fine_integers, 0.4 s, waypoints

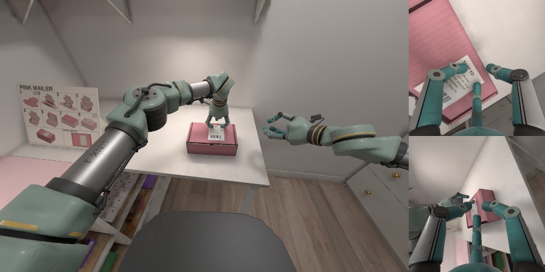R 551 -237 183, 77 48 -42, -47 -1 -88, 23, tips 0 -19 146, 17 10 146, -17 10 147. L 676 -36 100, 31 0 -95, 95 1 31, 40, tips 0 28 147, 25 -15 147, -25 -14 147. Base. Camera 108 1 517, 75 3 -67, 5 -100 0
55053,-23731,18275,-16434,12014,-4924,2277,0,-1908,14643,1683,962,14620,-1708,979,14679,67607,-3640,9980,20450,20625,3283,4046,0,2800,14681,2452,-1456,14654,-2458,-1378,14666,0,0,0

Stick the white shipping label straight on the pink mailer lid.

55091,-23741,18194,-16433,12013,-4919,2339,0,-1916,14642,1692,958,14616,-1715,954,14677,66199,-3503,10780,20612,20464,3245,4625,0,2787,14655,2553,-1479,14723,-2957,-1856,14860,-2,6,3
